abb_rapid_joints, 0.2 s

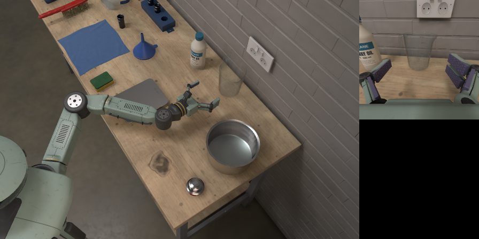R joints -6 100 90 99 -15 -55 91, 783 -516 1005, 77 -63 -9, -63 -78 0, 120. Torso joints 552. Camera -87 -581 2198, 51 11 -86, 21 -98 -1
MoveAbsJ [-5.5,99.9,90.1,99.5,-14.7,-54.9,91.2], vmax, fine, tool0;
g_MoveTo 120.0;
Set_torso [551.5];

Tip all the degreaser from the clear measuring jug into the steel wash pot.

MoveAbsJ [-6.0,100.6,89.6,100.3,-15.6,-55.4,91.4], vmax, fine, tool0;
